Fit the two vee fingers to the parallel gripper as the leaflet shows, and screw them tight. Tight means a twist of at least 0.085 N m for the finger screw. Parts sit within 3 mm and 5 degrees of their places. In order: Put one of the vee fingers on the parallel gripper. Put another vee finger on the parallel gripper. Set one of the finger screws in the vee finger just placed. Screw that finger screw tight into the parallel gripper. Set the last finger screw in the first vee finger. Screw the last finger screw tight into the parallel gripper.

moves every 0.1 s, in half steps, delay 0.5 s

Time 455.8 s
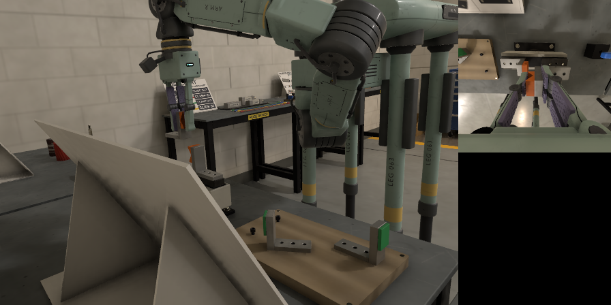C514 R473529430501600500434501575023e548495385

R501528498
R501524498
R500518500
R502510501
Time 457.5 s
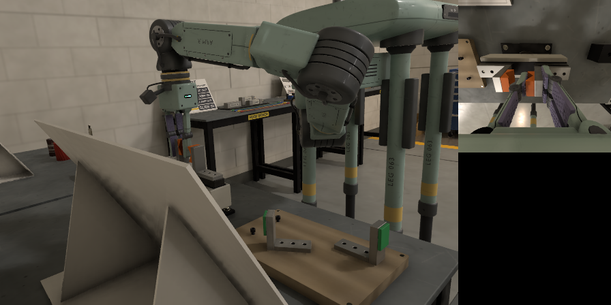C514 R471544433500600500435500576023e542504381

R500504500
R502504501
R500506500
R500504500
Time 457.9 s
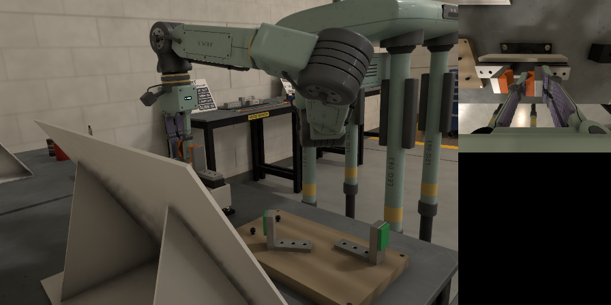C514 R471546433500600500435500576023e542505381

R500502500
R500502500
R500502500
R500504500
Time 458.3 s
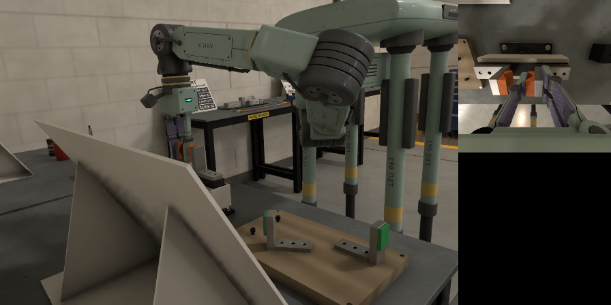C514 R471546433500600500435500576023e542505381

hold
R500500500
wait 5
R500500500500500500515
R500500500500500500511
hold
hold
hold
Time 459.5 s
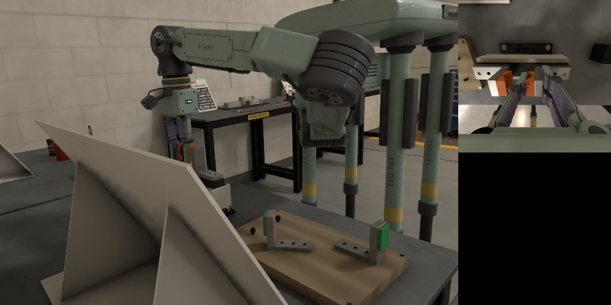C514 R471547433500600500435500576023e542505380

R500490500
R500474500
R499460502
R499454502
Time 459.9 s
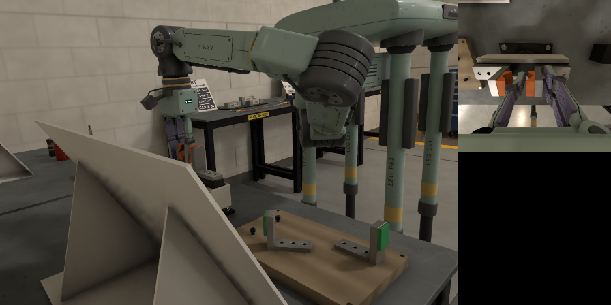C514 R471547433500600500435500576034e542505380

R499454502
R500458500
R500472500
R500488500
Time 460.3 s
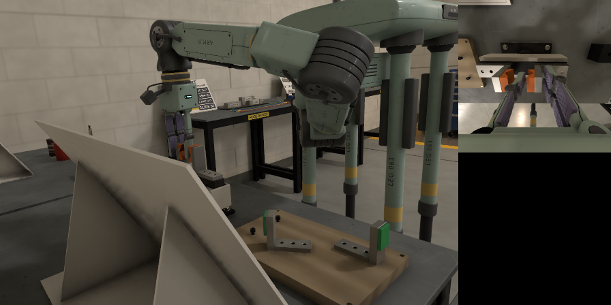C514 R471542433500600500435500576034e542503382

hold
hold
R507498490498492499503
R515496477498486499497
